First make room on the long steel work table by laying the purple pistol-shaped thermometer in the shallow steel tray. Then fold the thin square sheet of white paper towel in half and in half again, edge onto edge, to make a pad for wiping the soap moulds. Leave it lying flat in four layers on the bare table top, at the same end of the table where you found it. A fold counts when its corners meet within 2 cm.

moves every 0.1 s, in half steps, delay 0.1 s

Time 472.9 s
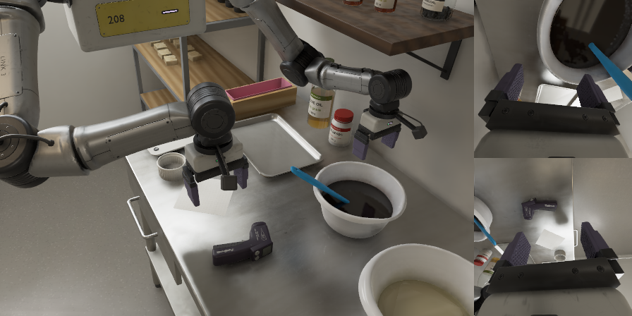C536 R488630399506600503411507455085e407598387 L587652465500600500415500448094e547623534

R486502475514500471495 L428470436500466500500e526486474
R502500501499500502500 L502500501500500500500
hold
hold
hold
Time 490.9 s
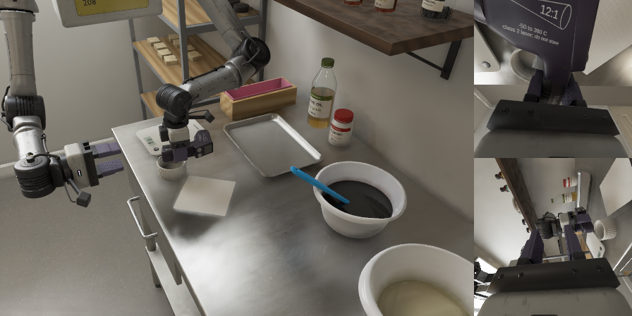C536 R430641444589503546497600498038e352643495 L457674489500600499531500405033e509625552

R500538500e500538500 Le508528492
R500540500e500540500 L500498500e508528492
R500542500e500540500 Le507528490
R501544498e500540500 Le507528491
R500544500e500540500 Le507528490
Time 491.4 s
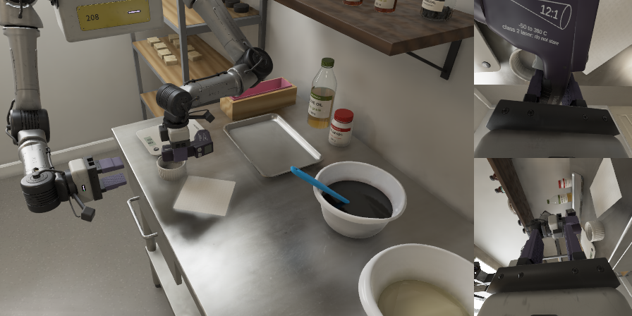C536 R430653444589503546497600498038e352654495 L457674489500600499531500405033e511632550

R500544500e500540500 Le507528490
R500546500e500540500 Le505528489
R500546500e500540500 Le505528489
R500542500e500540500 Le505526489
R502540501e500540500 Le503526488
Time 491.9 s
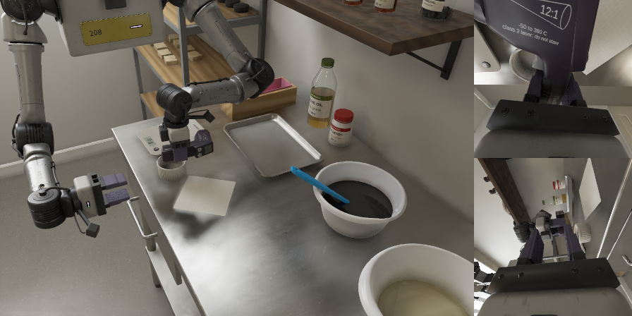C536 R430666444589503546497600498038e352665495 L457674489500600499531500405033e513640547

R500540500e500540500 Le503526488
R500540500e500540500 Le504526487
R500538500e500540500 Le504526487
R500538500e500540500 Le502526486
R500540500e500540500 Le502526486
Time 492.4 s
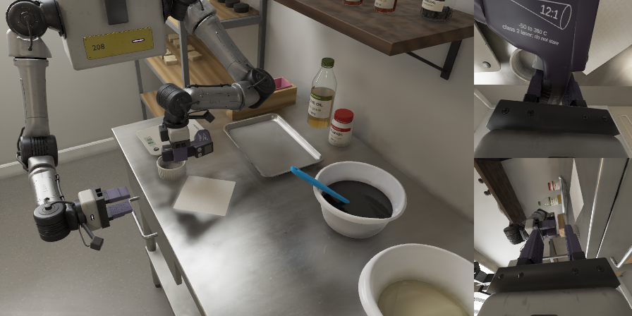C536 R430675444589503546497600498038e352676495 L457674489500600500531500405033e514647544

R500540500e500540500 Le502526486
R500538500e500540500 Le502524486
R500536500e500540500 L500500500e502524486
R501534498e501540498 Le502524486
R501530498e501540498 Le500524485
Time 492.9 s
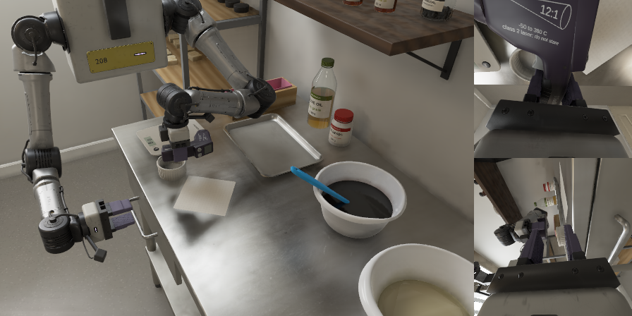C536 R430687444589503546497600499038e352687495 L457674489500600499531500405033e515654540

R500528500e500536500 Le500520485
R500526500e500528500 Le501516490
R500524500e500524500 Le500514492
R500522500e500520500 Le500510492
R500518500e500518500 Le502506492
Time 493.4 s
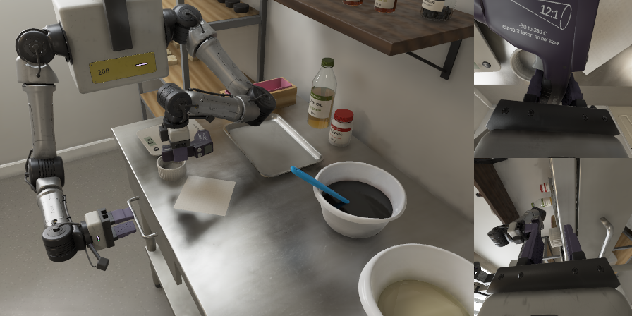C536 R430694443589503546497600499038e352696495 L457674489500600500531500405033e515660537

R500514500e500514500
R500512500e500512500 L500502500
R500508500e500508500
R500504500 Le504496499
hold
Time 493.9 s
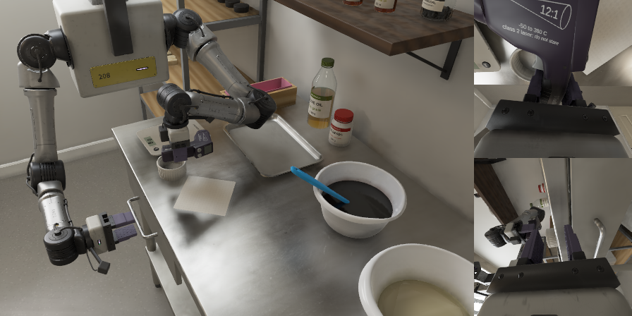C536 R430697444589503546497600499038e352699495 L457675489500600500531500405033e515662536

hold
hold
hold
L509500505500504500500e513492506
L520500510500510500500e527480514
L536500520501520498500e549460526
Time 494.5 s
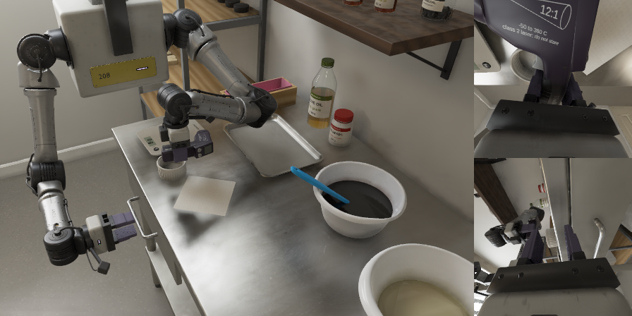C536 R430697443589503546497600498038e352699495 L457675489500600499530500404033e517660536

L550502529501528498500e563444541
L559502535502534501500e570438553
L564500539502536501500e568434561
L566500539500536500500e558442566
L564502539500536500500e547462569
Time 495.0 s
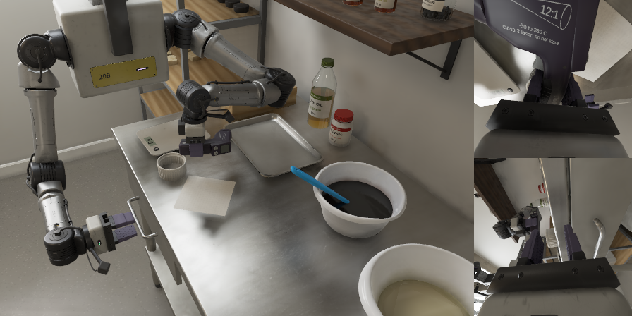C536 R430697444589503546497600498038e352700495 L471675497500600500503500400033e533646548

L564502539502538501500e538476571
L564502539502538499500
L566502537501536498500
L565502537501536498500
L564502539500536500500
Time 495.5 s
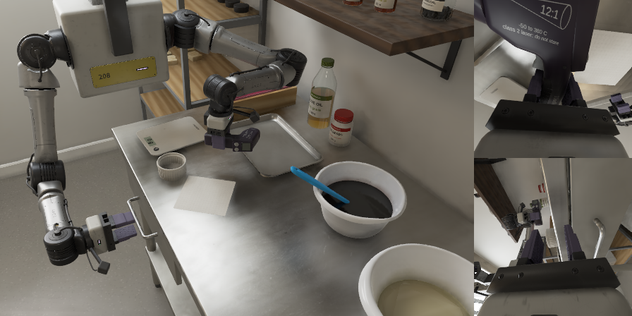C536 R430697443589503546497600498038e352700495 L489676508500600500468500405033e543638568

L564502539500536500500
L566502539501538498500
L564502539501538498500
L565502537500536500500
L563502536500536500500
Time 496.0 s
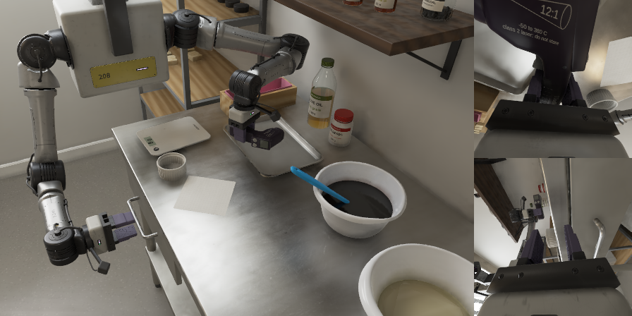C536 R430697444589503546497600498038e352700495 L506677518500600500437500423033e547633589

L555506532501538498500
L546518527499534498500
L534544520498520499500
L523566515
L512562508501502498500
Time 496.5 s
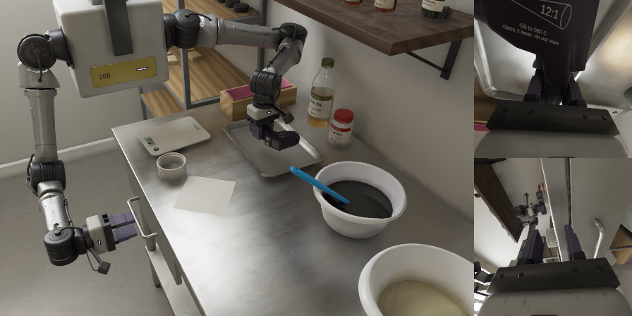C536 R430697443589503546497600498038e352699495 L520680526500600500417500444033e547630603

L504544501
L502530499
L500524500
L500512500
hold
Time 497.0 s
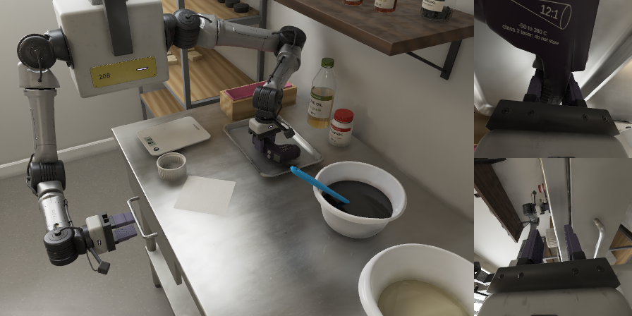C536 R430697443589503546497600498038e352699495 L522694527500600500416500446033e547633604

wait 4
L501498498
hold
hold
hold
L500500500500500500521
hold
hold
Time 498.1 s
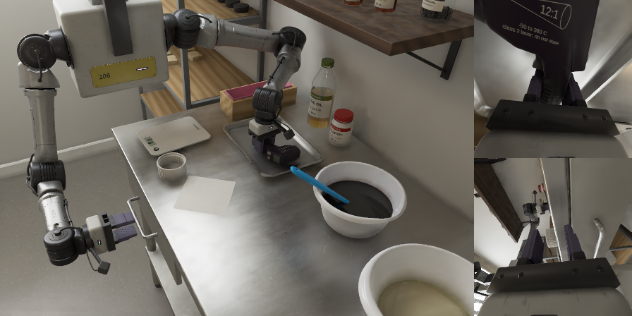C536 R430697444589503546497600498038e352700495 L522695527500600500416500446033e547634603

hold
hold
hold
hold
hold
L500494500
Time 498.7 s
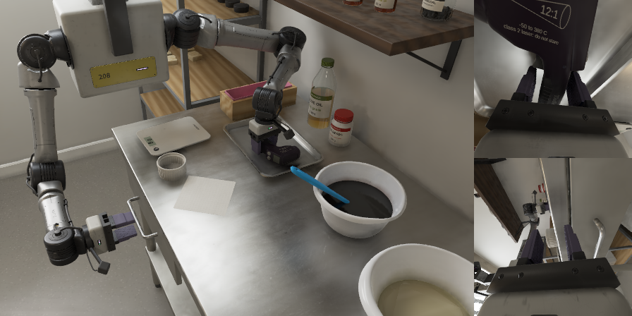C536 R430697444589503546497600498038e352699495 L522695527500600500416500446054e547634603

L500482500
L500462500
L499436498
L489426487499506502497
L475436470499516502507
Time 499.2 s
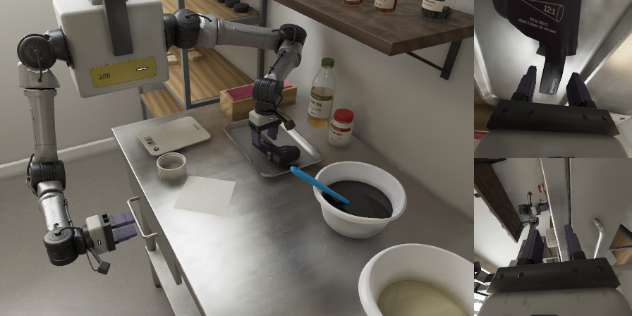C536 R430697444589503546497600498038e352699495 L522686527500600500416500446054e547631604

L458454451500524500490
L445474435500530500500
L439486429500534500500
L437490428500536500492e489512397
L437490427500536500493
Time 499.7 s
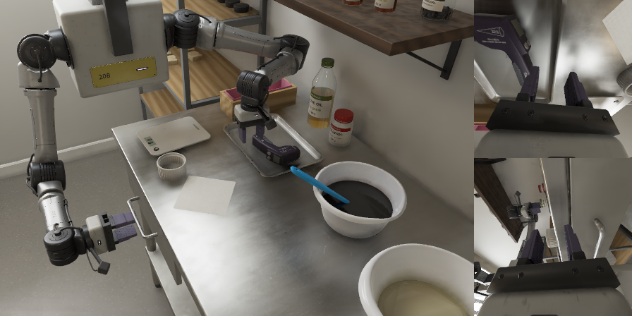C536 R430697443589503546497600498038e352700495 L508675511500600500405500470043e547634586

L439490427500536500500
L439490429500534500496
L439490429500534500500
L440490431498534499496
L445490437498532499500
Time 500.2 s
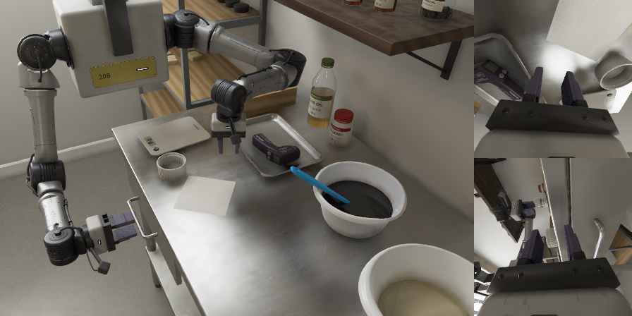C536 R430697444589503546497600498038e352700495 L491672491500600500400500503031e541636559

L456492450500524500500
L472494467500516500500
L486498482500510500500
L493500494
L498500499
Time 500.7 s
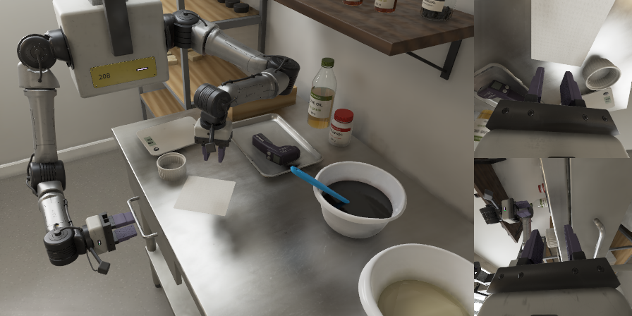C536 R430697443589503546497600498038e352700495 L483670481500600500402500521031e534636544

hold
hold
L502512492
L500528484
L496552470
L497570458
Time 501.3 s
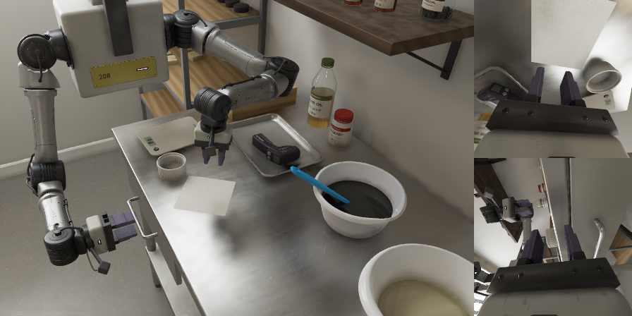C536 R430697444589503546497600498038e352700495 L483672480500600500402500521031e533637543

L497576460e477526479
L498574468498498499500
L501560482498498499500
L500546494
L500532500
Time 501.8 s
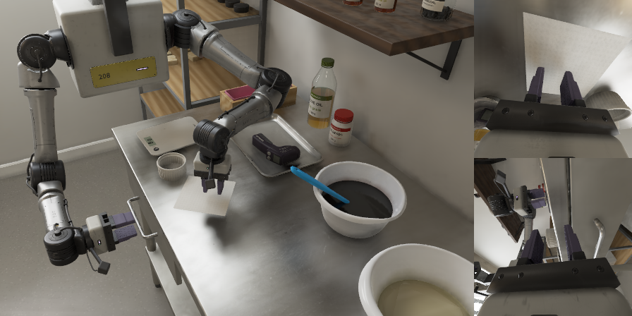C536 R430697443589503546497600498038e352699495 L482692471500600500402500520031e527645539

L500522500
L500510500
L500504500500500500497
hold
hold
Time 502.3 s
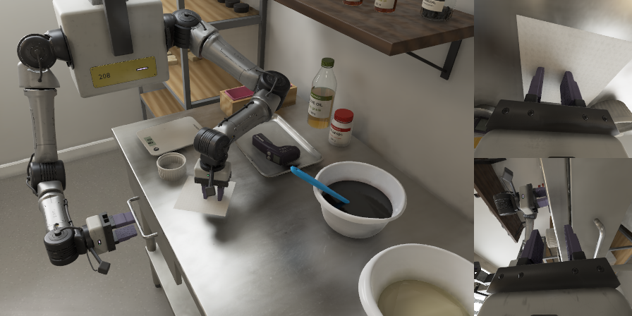C536 R430697443589503546497600498038e352699495 L482697471500600500402500520031e526647539

L499504502500500500509
hold
hold
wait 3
L496504491500496500500
L493504481500492500500
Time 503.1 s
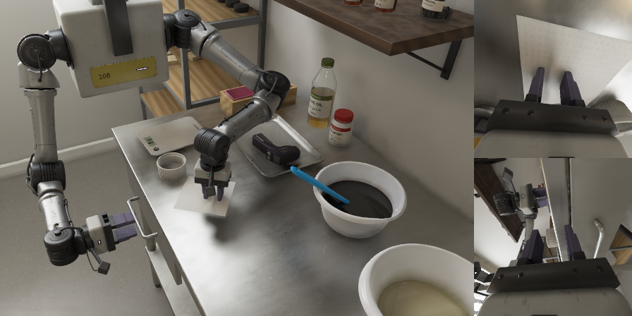C536 R430697443589503546497600498038e352699495 L482697470500600500402500520030e526647539

L483504472500484500500
L472504467500478500500
L461504470500472500500
R500500500500500500503 L453504476500466500500
R507500504 L447504481500464500500
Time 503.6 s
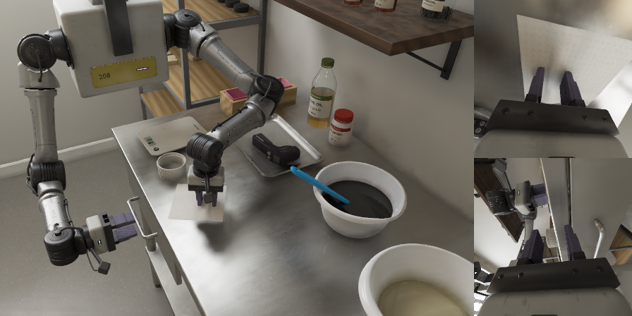C536 R430697443589503546497600498038e352699495 L477697463500600500400500503030e520649533

R514500508500500500497 L443504482500464500500
R525500513 L441504481500464500500
R534502518500500500493 L443504480500464500500e459506468
R538500519 L449504484500466500500
R536500518500500500491 L454504485500470500500
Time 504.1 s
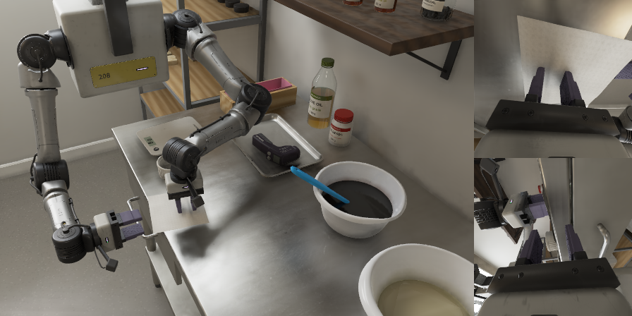C536 R435698446589503546497600498041e355700496 L462697458500600500405500470030e510651524

R527500514 L465504490500480500500
R518500509499500502482 L477504494500488500500
R509498505
R503498503500500500476 L496504501500498500500
R499498502
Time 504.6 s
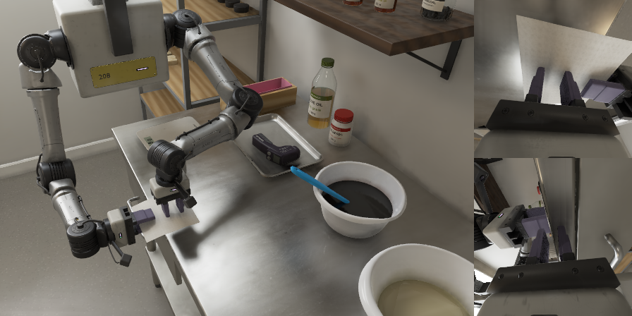C536 R442697449589504546497600498015e358700498 L454697455500600500411500455030e504652520

R498496499
R498498499
hold
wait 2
L499492502
R500498500 L503480503500500500497
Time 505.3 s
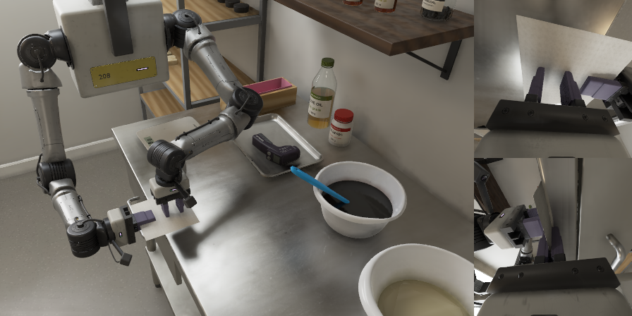C536 R442697449589504546497600498002e358700498 L454697455500600500411500454030e504652520

R500488500499500504500 L512458508500500500503
R500474500496500507500 L525444515500500500492
R500452500492500514500 L545450531
R502438501490500522500 L564466547500500500487
R504444501482500534500e488478459 L574478556e567486556
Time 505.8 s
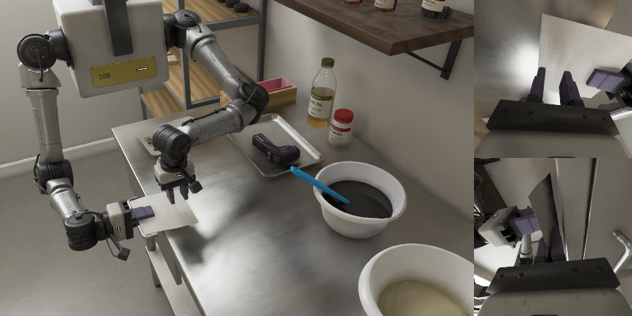C536 R442691449588511546491599495002e356699495 L460686459500600499411500454026e510648523

R505458504477500544500 L575480558502500501492
R507460504476500547500 L575480558
R507460504476500549500 L574484556
R507460504474498549500e514448435 L567486550
R508462502474498549500e525446440 L559486543500500500492
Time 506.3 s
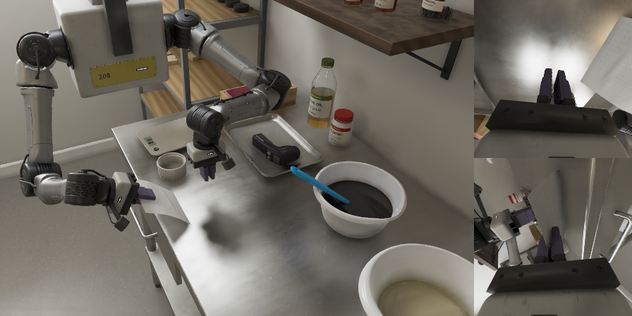C536 R443678450576553539453585476002e354690481 L480681475500600500411500454008e528645540

R509468505476500549500e527438439 L541488532
R511476505476500549500e519426433 L526494520
R509484505474500547500e515414431 L510498507
R509488505474500547500e522410437
R511494505476498549500e533408447
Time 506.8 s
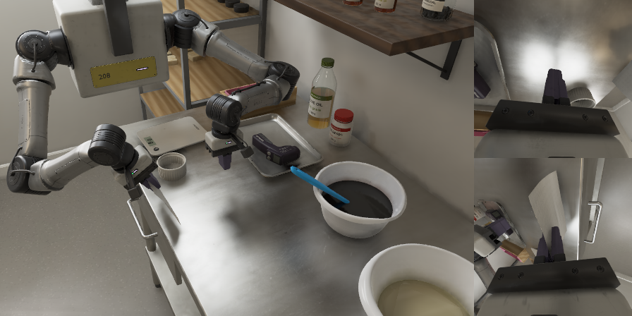C536 R446670451542588521422547460002e360671463 L490678482500600500411499454000e535643550

R514496508476498549500e545408457
R516496509476500547500e553408467
R514498508476500547500e558412477
R512498508477500545500e562414486
R512496508479500540500e560422494 L499500502
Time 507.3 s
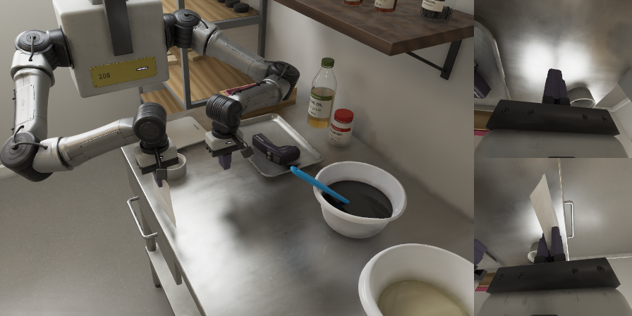C536 R449669453502600501411503454002e372647453 L490678482500600500411500454000e534643550

R511496505484500529500e546444500
R506498502491500518500e531466502
hold
R500500500
R500500500500500500500
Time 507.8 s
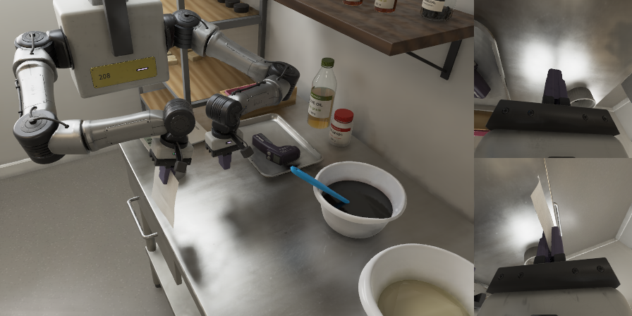C536 R452669454474596487415471456002e383633452 L490678482500600500411500454000e534644550

hold
R502502501
R503512503501500496500
R507522506505500491500e492502498
R509520505509500482500e481496493 L500500500
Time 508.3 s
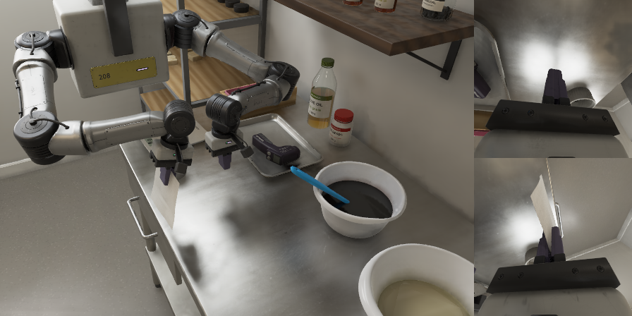C536 R452670455476596487414473456002e383634452 L490678482500600500411500454000e534644550

R511514505514500473500e470490488
R511514505518500466500e456500486
R511516505521500460500e447522489
R509518507522500458500
R505518504522500458500
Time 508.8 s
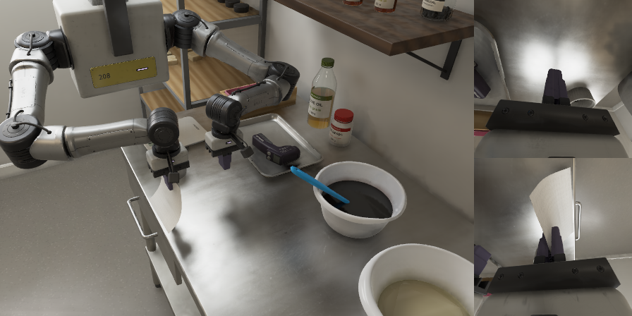C536 R455675456501600501411501454002e373635449 L490678482500600500411500454000e535644550

R504518501523500456500
R502516501523500456500
R501518502522500458500e441564517
R500518500522500458500e446566522 L498500499
R500518500522500458500e449562525 L492502498
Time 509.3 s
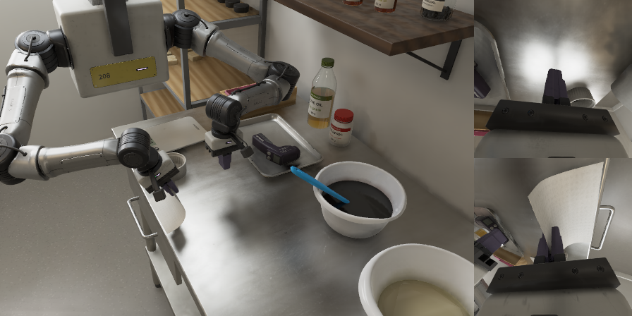C536 R456680457543587523422549460002e357649451 L490678482500600500411499454000e535643550

R498516499520500458500 L480504497
R498516499520500458500 L459506491
R498516499522500458500 L443508488
R498516499521500462500 L435508486
R498514499517500467500 L437508487
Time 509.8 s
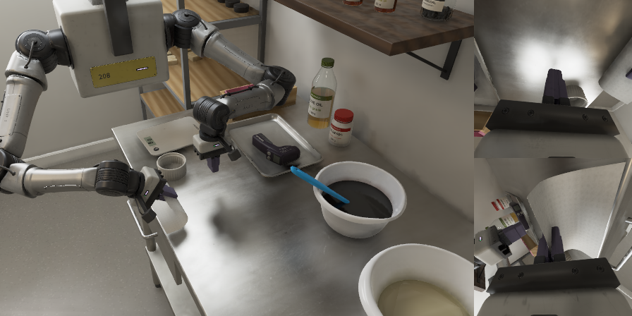C536 R456684456572558538448581473002e345665459 L480679480500600500411500454000e531645545

R500510500511500476500 L455506490
R502506501508502486500 L473504492
R502502501504502493500 L488502497
hold
hold
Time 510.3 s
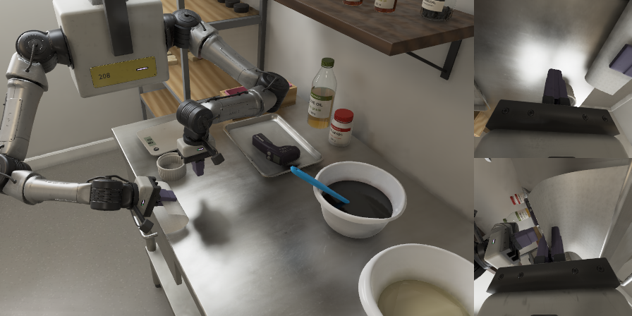C536 R456686456581543541462590481002e342674465 L471681478500600500411500454000e525648538

hold
R498504499504498495500 L491502495
R497506497508498488500 L478506490
R493512496510500478500 L460512480e473502470
R490518497514500471500 L445516474
R492522498514500471500 L438520470
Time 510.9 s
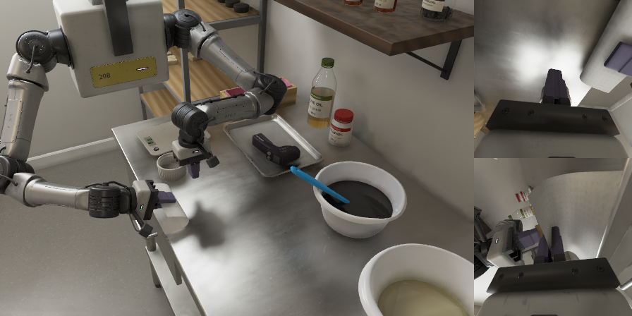C536 R455687456584533544471594485002e341678468 L466682476500600500411500454000e522648534

R496522499513502477500 L439520473
R499522498509502484500 L456514479
R500522500505500489500 L475508487
R500514500504500495500 L490502493
hold
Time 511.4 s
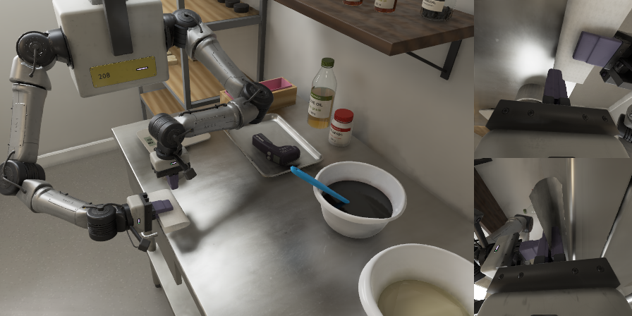C536 R453693455588511546490599494002e343687477 L453686469500600500411500454000e512651526

R500502500500500500500
hold
L500502500
L498512499
L494524498
L494536498
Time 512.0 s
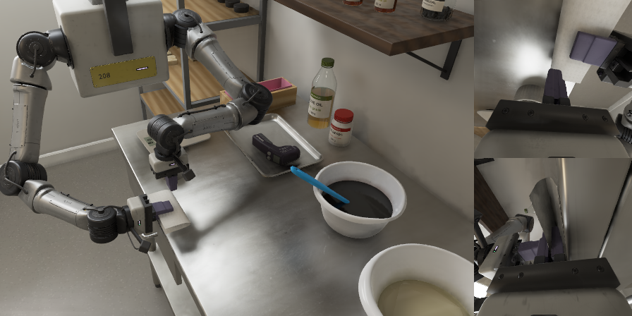C536 R454694455588510546491599495002e344687478 L453687469500600500411500454000e511651525

L496544499
L498540499
L498528499
L500514500
hold
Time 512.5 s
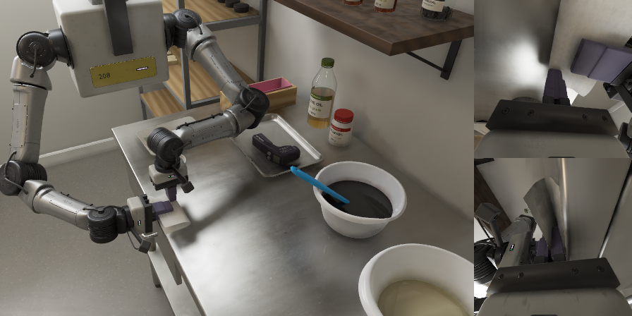C536 R454694455588510545491599495002e344687478 L451697468500600500411499454000e509656526

L501494502
L504480499
L510460486
L519446468e503460480
L533462443
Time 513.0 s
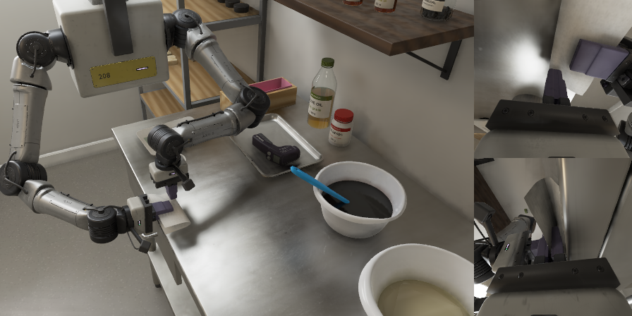C536 R454694455588510545491599495002e344687478 L452692467500600500411499454000e510654526

L545486421
L544502415
L538512421
L522530450
L505544481
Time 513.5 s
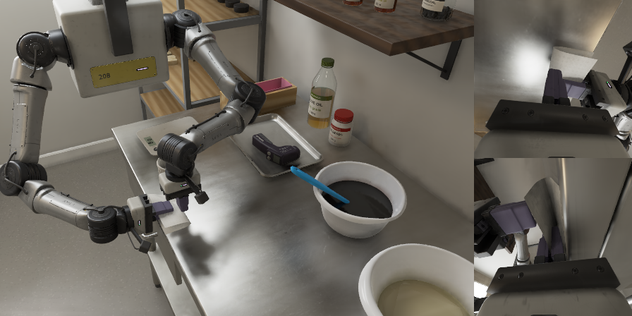C536 R454694455588510545491599495002e344687478 L462688450499600500411500454000e504646518

L499544498
R499502502500500500514 L498532499
R498500499500500500506 L500518500
R496496499500500500510
R496494499
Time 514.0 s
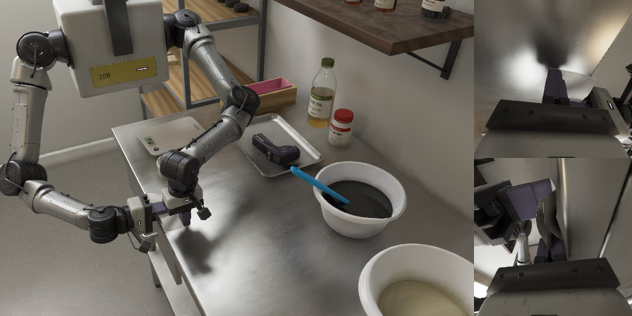C536 R454694455589510545491599495002e343687478 L463697445499600500411499454000e501650518

R496494499500500500513
R496492499
R494494498500500500509
R487500494 L499506502
R477500492500500500504
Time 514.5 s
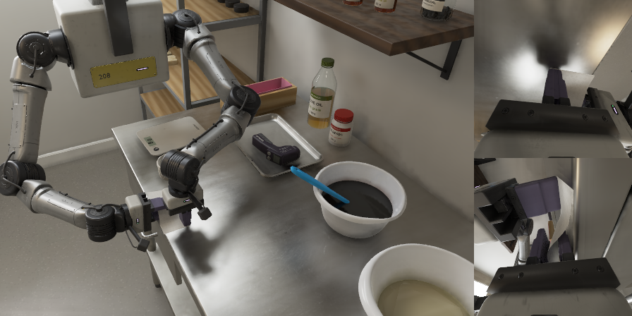C536 R453692455589510545491600495019e342687477 L464697445499600500411499454000e502650518

R461498483502500499500
R440500475503498497518e474512518
R424504475504500495500e475526537
R415514485503500497525e472532548
R417516493501500496500e474530549
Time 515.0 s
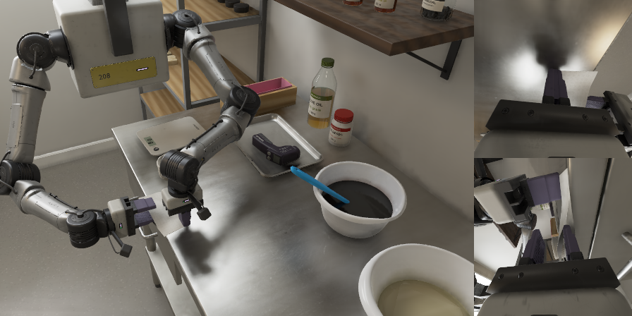C536 R441691449589506546494600497040e337689481 L464697445499600500411499454000e501650518

R430512497501500496512e482526543
R451508499e491518531
R469506500e497510520
R487502501
hold
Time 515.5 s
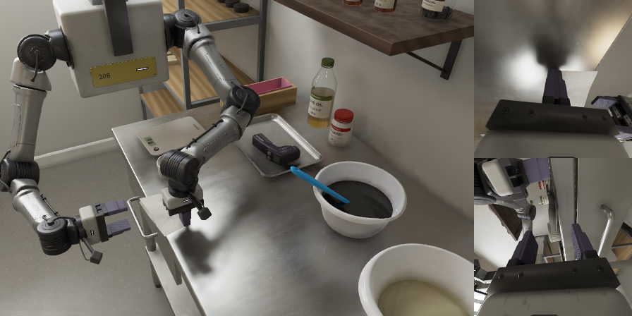C536 R425694448589504546496600498060e332695491 L464697445499600499411499454000e502650518

hold
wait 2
L499494504
L498478506
L493454510501496498500
L484442519500490500500e516476500
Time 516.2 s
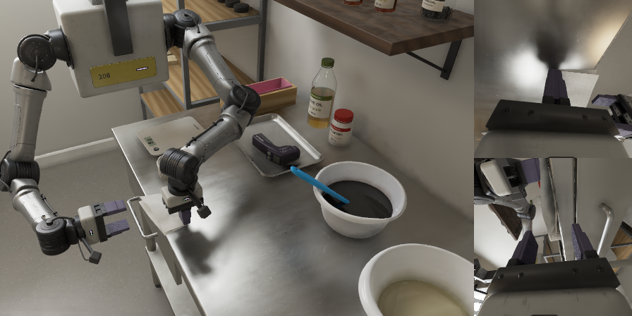C536 R424694448589504546496600498060e332695491 L463695446500600500411500454000e502649518

L472464532500482500500
L465498538500474500500
L470532527502482501500
L483550510
L494548500
